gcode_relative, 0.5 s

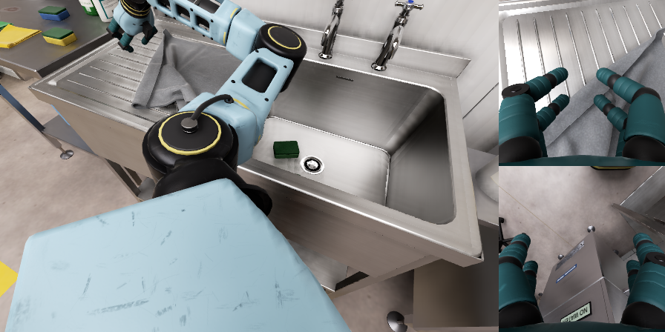R 418 -242 1033, 0 0 -100, 0 100 0, 112, tips 19 -66 131, 19 66 131, -19 66 131, -19 -66 131. L -3 787 1020, -31 62 -72, 86 51 7, 31, tips 19 24 131, 19 -23 131, -19 -24 131, -19 23 131. Camera 78 70 1302, 20 56 -80, 94 -34 0

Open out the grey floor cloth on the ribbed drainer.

T2 G91 G1 X-35.0 Y-81.0 Z-16.4 A-9.3 B-3.5 C9.8 S15.8
T2 M100 (thumb) 0.0 -5.2 0.0
T2 M100 (index) 0.0 7.6 -0.9
T2 M100 (middle) 0.0 7.1 -0.9
T2 M100 (ring) 0.0 -7.6 -0.9
